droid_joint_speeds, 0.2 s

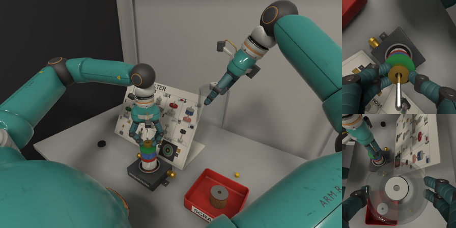R joints 117 66 -56 82 122 -94 57, 518 -122 336, 3 50 -87, 100 -5 1, 82, tips 0 -53 145, 12 47 146, -12 46 147. L joints 118 54 -73 112 -73 92 -146, 413 65 155, -1 0 -100, -63 77 0, 23, tips 0 21 145, 12 -20 146, -12 -18 146. Torso joints 427. Base. Camera 0 -261 563, 76 43 -50, 49 -87 0

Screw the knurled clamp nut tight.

[0.00, 0.00, 0.00, 0.00, 0.00, 0.00, 0.00, 0.47, 0.000, 0.000, 0.000, 0.000, 0.000, 0.000, 0.000, 0.000, 0.000, 0.00, 0.00, 0.00, 0.00, 0.00, 0.00, 0.03, 0.93, 0.000, 0.018, 0.012, 0.000, -0.021, 0.010, 0.000, -0.019, 0.006, 0.000, 0.000, 0.000, 0.00]
